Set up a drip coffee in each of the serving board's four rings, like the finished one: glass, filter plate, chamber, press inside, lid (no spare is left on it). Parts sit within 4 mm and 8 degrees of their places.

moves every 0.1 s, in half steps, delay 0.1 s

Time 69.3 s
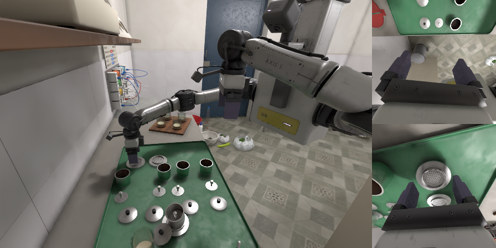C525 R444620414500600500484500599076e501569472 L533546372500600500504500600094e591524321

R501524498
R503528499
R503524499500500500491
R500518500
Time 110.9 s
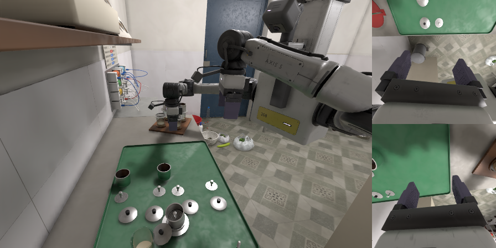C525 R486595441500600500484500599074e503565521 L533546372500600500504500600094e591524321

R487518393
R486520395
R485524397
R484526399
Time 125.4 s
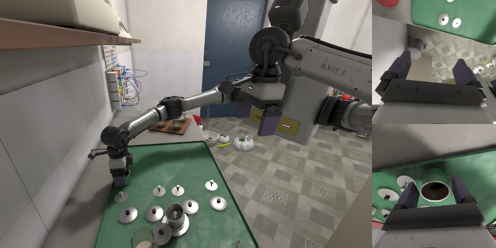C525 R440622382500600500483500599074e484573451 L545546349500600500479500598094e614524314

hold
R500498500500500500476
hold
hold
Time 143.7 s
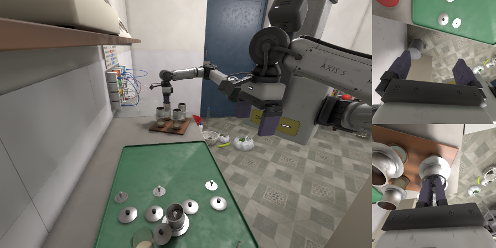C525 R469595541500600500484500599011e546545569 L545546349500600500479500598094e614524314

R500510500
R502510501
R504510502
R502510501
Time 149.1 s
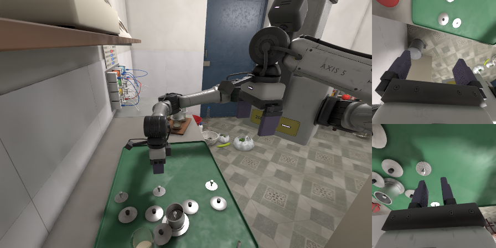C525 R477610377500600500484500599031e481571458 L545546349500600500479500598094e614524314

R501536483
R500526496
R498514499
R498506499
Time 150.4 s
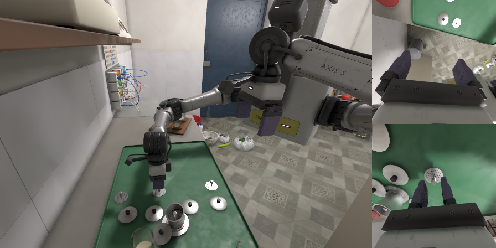C525 R478620371500600500484500599031e484576453 L545546349500600500479500598094e614524314

R500516500
R501516498
R501514498500500500488
R500512500
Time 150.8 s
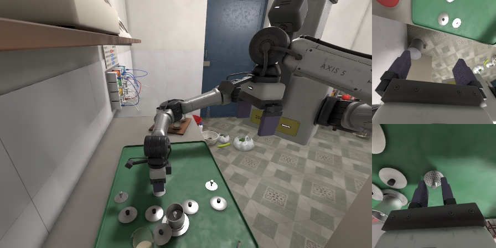C525 R478624371500600500484500599031e484577452 L545546349500600500479500598094e614524314

R499508502
R499504502
R500502500
R501500498500500500482
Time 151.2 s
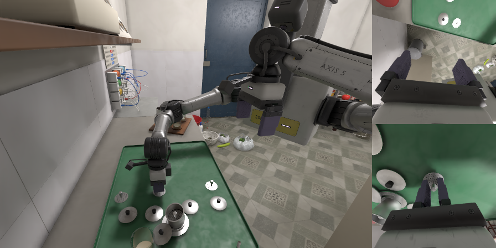C525 R478625371500600500484500599019e484578453 L545546349500600500479500598094e614524314

hold
R500500500
hold
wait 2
R501480503
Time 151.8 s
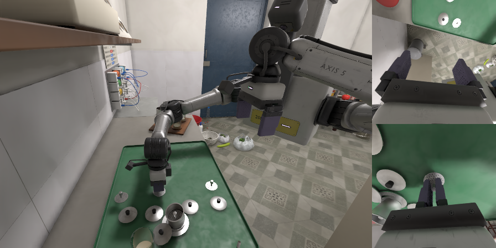C525 R478625371500600500484500599011e484578452 L545546349500600500479500598094e614524314

R501460507
R502452516
R502454529
R506452551
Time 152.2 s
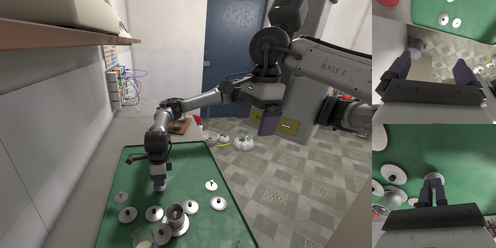C525 R478619373500600500484500599011e483575454 L545546349500600500479500598094e614524314

R509452568
R511454582
R514458592501500498500
R515462599
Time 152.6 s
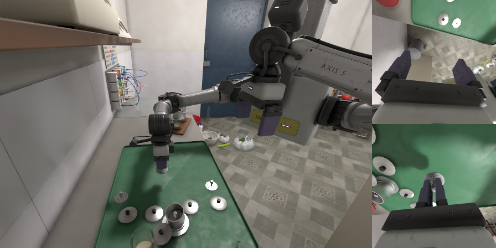C525 R480608387499600500484500599011e480571468 L545546349500600500479500598094e614524314

R514466601
R511470606
R510472610
R513474611
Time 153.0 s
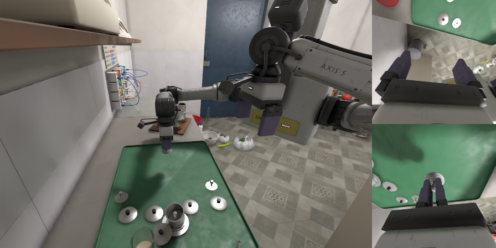C525 R482600409500600500484500599011e479567489 L545546349500600500479500598094e614524314

R514476610
R512480609
R512484609
R512484609
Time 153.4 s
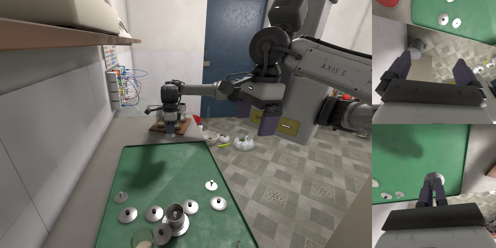C525 R485595433500600500484500599011e484563513 L545546349500600500479500598094e614524314

R511482606
R514480605
R517480604
R517482604
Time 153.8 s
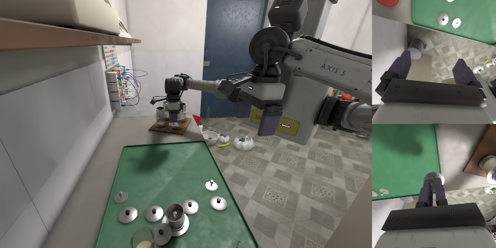C525 R487591456500600500484500599011e497557536 L545546349500600500479500598094e614524314

R517484609
R514484610e605472583
R512484611
R512484609
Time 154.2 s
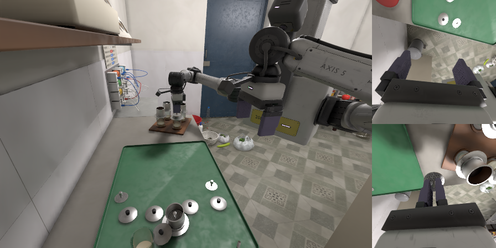C525 R490587480500600500484500599011e518549556 L545546349500600500479500598094e614524314

R515486608
R513486607
R512486609
R512488609e600502525
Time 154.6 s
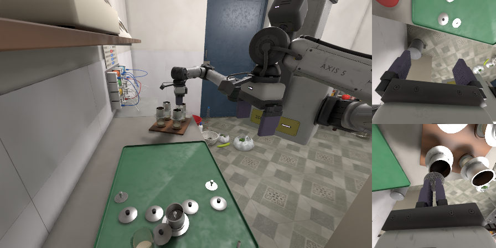C525 R493584503500600500484500599011e542545568 L545546349500600500479500598094e614524314

R511494606
R512502595
R510508579
R505516553
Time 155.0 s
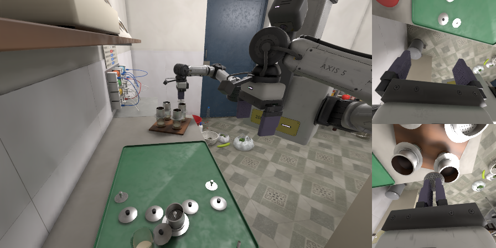C525 R495583526500600499484501599011e562545572 L545546349500600500479500598094e614524314

R501520527
R500518509
R502512501
hold
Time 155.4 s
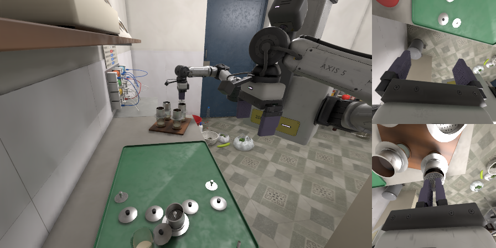C525 R496587534500600500483500599011e568546572 L545546349500600500479500598094e614524314

R500502500
hold
R500500500
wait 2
R500502500
R502506501
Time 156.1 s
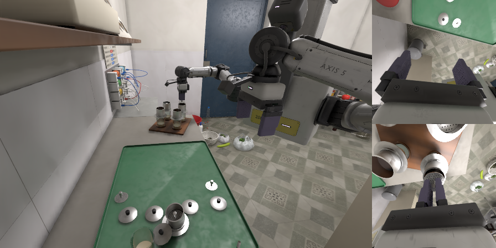C525 R496587534500600500484500599011e568546572 L545546349500600500479500598094e614524314

R502510501
R502512501
R502512501e502510501
R502512501
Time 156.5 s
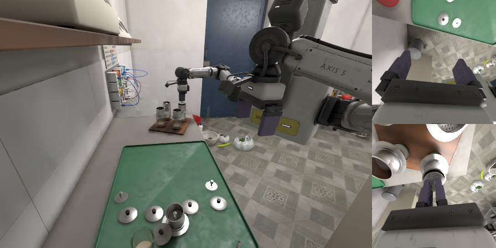C525 R497589534500600500484500599011e568546572 L545546349500600500479500598094e614524314

R502512501
R502512501
R500512500
R498510499
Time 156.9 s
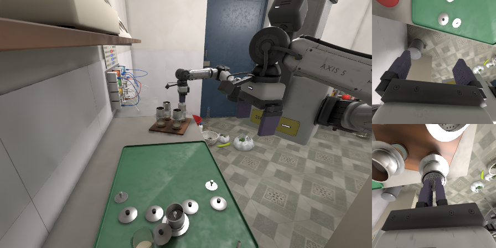C525 R497592534500600500484500599011e569548573 L545546349500600500479500598094e614524314

R498510499
R500510500
R500510500
R500510500
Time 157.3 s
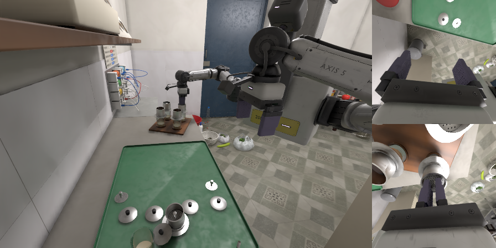C525 R497594534500600500484500599011e569548573 L545546349500600500479500598094e614524314

R500512500
R500512500
R501512498
R501512498
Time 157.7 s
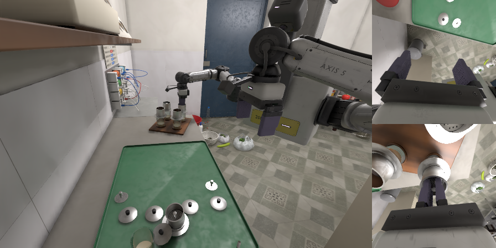C525 R497597534500600500484500599011e568548573 L545546349500600500479500598094e614524314

R500510500
R498510499
R498508499
R500504500
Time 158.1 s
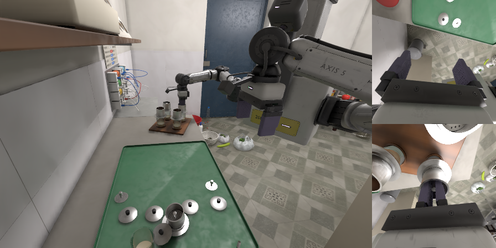C525 R497599534500600500484500599011e568549573 L545546349500600500479500598094e614524314

R502500501
hold
hold
hold
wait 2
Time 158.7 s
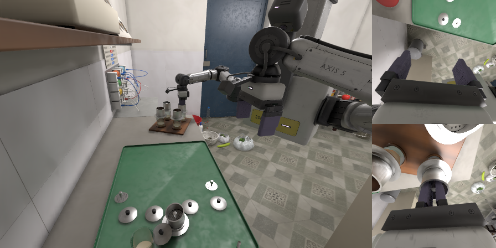C525 R497599534500600500484500599011e568549573 L545546349500600500479500598094e614524314

R500500500
R500500500500500500514
R500500500500500500503
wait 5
R500494500
R500486500
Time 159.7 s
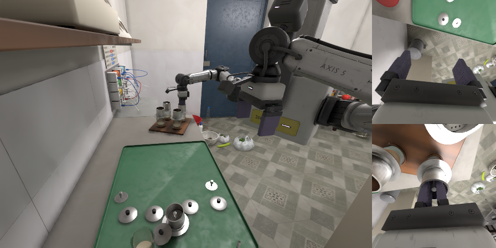C525 R497599534500600500484500599014e568549573 L545546349500600500479500598094e614524314

R500480500
R498474499
R498468499
R494464493
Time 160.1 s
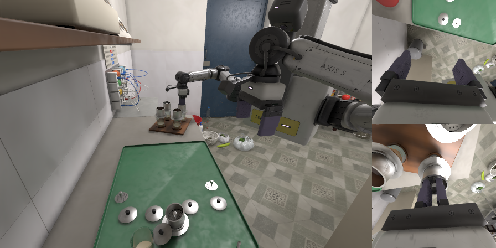C525 R497595534500600500484500599014e568547573 L545546349500600500479500598094e614524314

R487468475
R477478454e451502498
R464488429
R454496411500502500517
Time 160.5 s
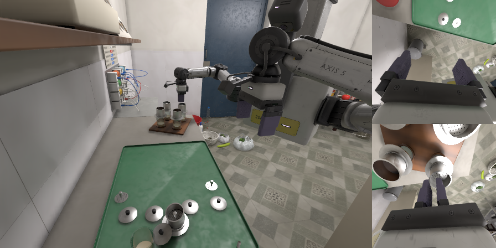C525 R494589529500600500484500599014e563546572 L545546349500600500479500598094e614524314

R449502403
R450504401500502500500
R452508402500504500500e391516464
R455512401498504499500e394522457
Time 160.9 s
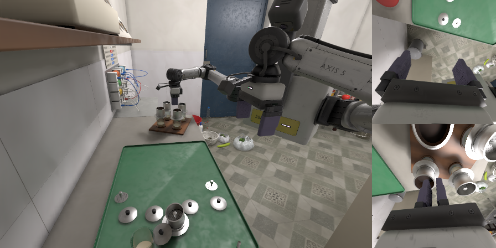C525 R484588508500600500485500599014e540546567 L545546349500600500479500598094e614524314

R452512397497504501500e393522445
R449514398499504502500
R449516398500506500500
R450514401500506500500
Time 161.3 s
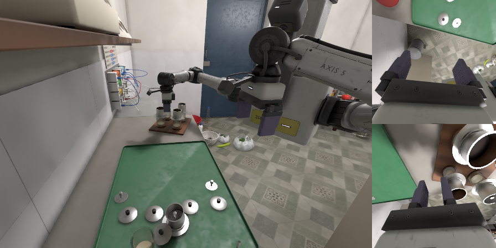C525 R474591486500600500488500599031e516551555 L545546349500600500479500598094e614524314

R451514399499504502500
R454514398499504502500
R455516401500506500500
R452520402500506500500
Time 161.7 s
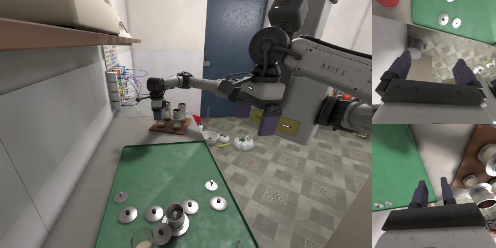C525 R463594463500600500492500600031e498557537 L545546349500600500479500598094e614524314

R451522404499506502500e445518407
R452522402499504502500
R450520401499504502500
R450520401500504500500
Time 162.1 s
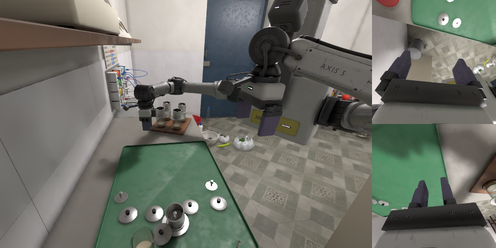C525 R453599441500600500497500600031e485562516 L545546349500600500479500598094e614524314

R452522402500504500500
R452524402499504502500
R451526399
R452526402499502502500
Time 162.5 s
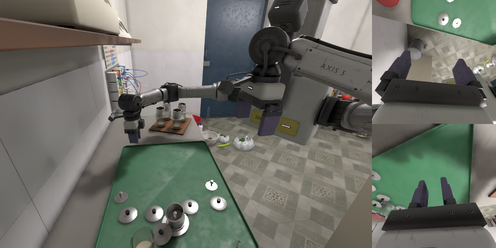C525 R443604419501600500500500600031e479566492 L545546349500600500479500598094e614524314

R455530410
R458532422
R469530447
R480526467
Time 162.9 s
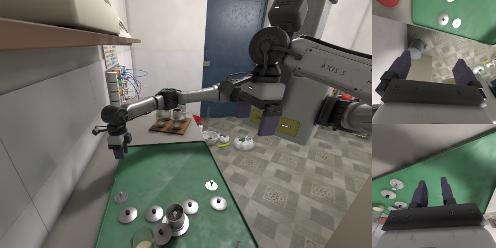C525 R434610399501600500501500600031e479567466 L545546349500600500479500598094e614524314

R489520486
R495512496
hold
hold
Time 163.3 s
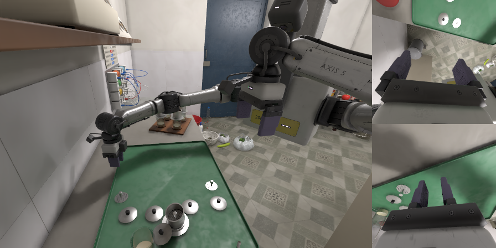C525 R431614394501600500501500600031e481569459 L545546349500600500479500598094e614524314

hold
B500500505
B500500519
B500500536
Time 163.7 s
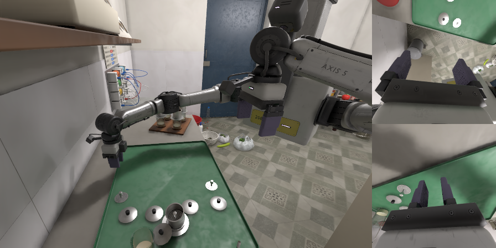C525 R432615393500600500500500600031e481569458 L546546348500600500478500597094e615524314

B500500548
R502502496 B500500550
B500500540
B500500523
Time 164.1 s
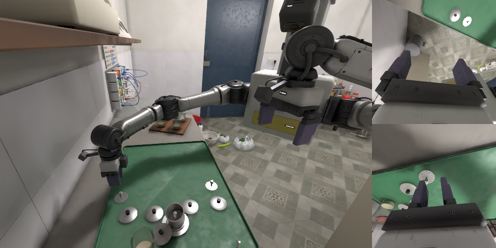C525 R441615366501600499486501599031e480569440 L560546339500600500464500593094e631524314

hold
hold
hold
hold
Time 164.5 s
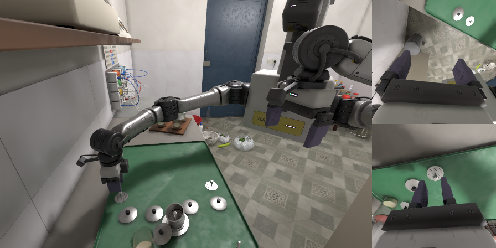C525 R442615363500600500484500599031e480569435 L562546338500600500462500593094e637524315

hold
hold
hold
R505516502
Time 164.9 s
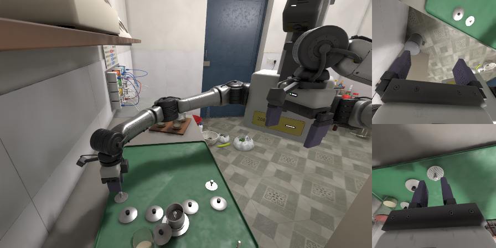C525 R442615363500600500484501599031e480569435 L562546338500600500462500593094e636524315

R512534503
R511540505
R505534504
R499526502
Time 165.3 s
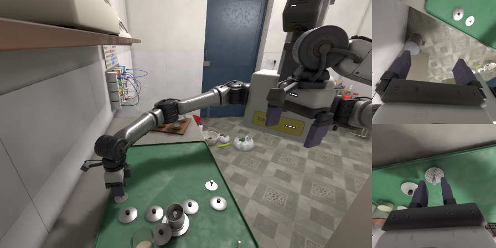C525 R444621364500600500484500599031e480572437 L562546338500600500462500593094e636524315

R498518499500500500488
R501510498
R501506498
hold
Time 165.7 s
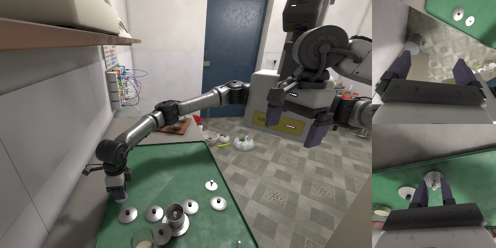C525 R444625363500600500484500599025e480573436 L562546338500600500462500593094e636524315

hold
R499500502500500500482
hold
hold
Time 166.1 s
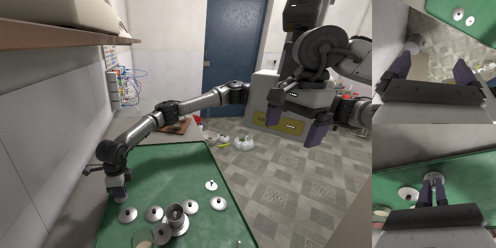C525 R444625364500600500484500599011e480574436 L562546338500600500462500593094e636524315

hold
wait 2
R500482500
R501462503
R502452514
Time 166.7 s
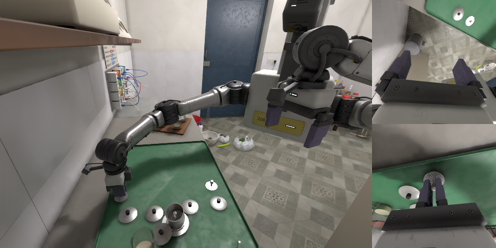C525 R444624364500600500484500599011e480573436 L562546338500600500462500593094e636524315

R502452529
R504454550
R508454565
R510454579500500500500
